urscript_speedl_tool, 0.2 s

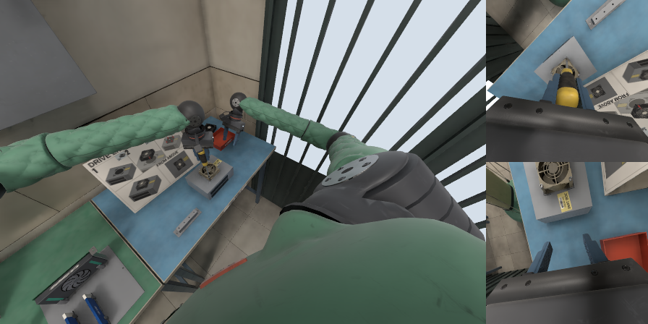R -71 610 655, -25 91 -34, -81 0 58, 60. L -168 517 453, 1 100 0, -100 1 -4, 29. Base. Head -38 50. Camera 773, 0 77 64, 100 0 0

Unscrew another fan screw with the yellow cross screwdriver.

speedl(in_tool([0.000, 0.000, 0.000, 0.00, 0.00, 0.00]), a=5) # right
rq_move(117) # right
speedl(in_tool([0.000, -0.002, -0.006, 0.01, 0.02, -1.36]), a=5) # left
rq_move(255) # left
set_base([0.000, 0.000, 0.00])
set_head([0.00, 0.00])
